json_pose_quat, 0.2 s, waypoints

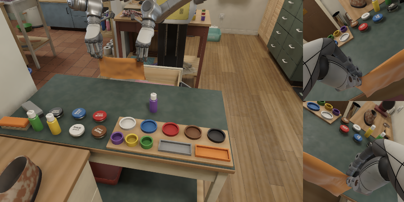R 639 -332 936, 0 9 -100, 100 -2 -1, 0, tips 18 44 132, 25 59 134, 7 60 135, -12 56 132. L 644 -121 933, -1 -9 -100, -100 2 0, 0, tips 17 -40 136, 25 -53 135, 6 -53 137, -11 -51 132. Base. Camera 1506 62 1376, -77 -11 -63, -15 99 0
{"right": {"position": [0.639, -0.332, 0.936], "rotation": [0.034, -0.714, -0.698, -0.031], "gripper": 0.000, "thumb": [0.018, 0.044, 0.132], "index": [0.025, 0.059, 0.134], "middle": [0.007, 0.060, 0.135], "ring": [-0.012, 0.056, 0.132]}, "left": {"position": [0.644, -0.121, 0.933], "rotation": [0.032, 0.698, -0.715, 0.029], "gripper": 0.000, "thumb": [0.017, -0.040, 0.136], "index": [0.025, -0.053, 0.135], "middle": [0.006, -0.053, 0.137], "ring": [-0.011, -0.051, 0.132]}, "base": [0.000, 0.000, 0.000]}

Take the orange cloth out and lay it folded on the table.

{"right": {"position": [0.663, -0.333, 0.928], "rotation": [0.031, -0.715, -0.698, -0.033], "thumb": [0.018, 0.050, 0.130], "index": [0.024, 0.056, 0.133], "middle": [0.007, 0.057, 0.134]}, "left": {"position": [0.670, -0.122, 0.926], "rotation": [0.031, 0.698, -0.714, 0.032], "thumb": [0.019, -0.056, 0.131], "index": [0.023, -0.045, 0.133], "middle": [0.006, -0.047, 0.134], "ring": [-0.011, -0.052, 0.132]}}
